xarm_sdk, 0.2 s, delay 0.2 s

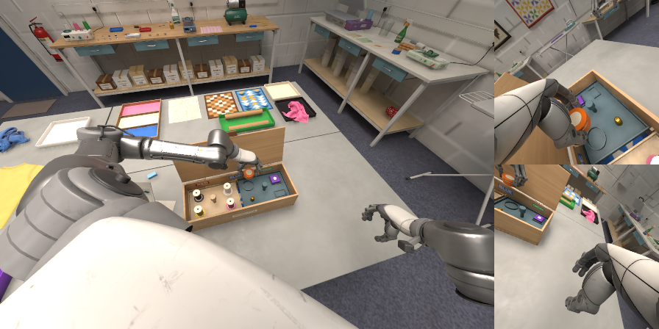R 476 -250 250, -7 -3 -100, 87 48 -7, 51, tips 13 17 134, 25 85 135, 6 85 135, -11 43 71. L 498 243 190, -2 -5 -100, -65 76 -2, 44, tips 14 -20 134, 26 -78 135, 7 -81 135, -11 -46 60. Base. Head 30 53. Camera 120 37 826, 52 30 -80, 50 -87 0
right.set_servo_cartesian([476.1, -249.6, 249.6, -175.8, -0.3, 118.9])
right.set_gripper_position(420)
right.move_thumb(13.1, 17.4, 133.8)
right.move_index(25.3, 84.7, 135.1)
right.move_middle(6.5, 84.9, 135.3)
right.move_ring(-10.6, 43.1, 71.1)
left.set_servo_cartesian([498.1, 242.8, 189.6, -178.6, -2.8, -139.6])
left.set_gripper_position(358)
left.move_thumb(13.5, -19.7, 133.8)
left.move_index(26.0, -78.1, 135.2)
left.move_middle(6.9, -81.1, 135.1)
left.move_ring(-11.1, -46.4, 60.2)
base.move(0.0, 0.0, 0.0)
head.move(29.7, 52.7)

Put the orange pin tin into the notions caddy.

right.set_servo_cartesian([475.9, -249.6, 249.6, -175.8, -0.3, 118.9])
right.set_gripper_position(417)
right.move_thumb(13.0, 17.5, 133.8)
right.move_index(25.3, 84.9, 135.1)
right.move_ring(-10.6, 43.0, 70.7)
left.set_servo_cartesian([503.4, 245.7, 127.2, -176.6, -4.0, -136.4])
left.set_gripper_position(237)
left.move_thumb(10.5, -30.1, 131.9)
left.move_index(26.1, -74.6, 134.8)
left.move_middle(7.0, -74.6, 133.1)
left.move_ring(-11.1, -46.2, 60.6)
base.move(0.0, 0.2, 0.0)
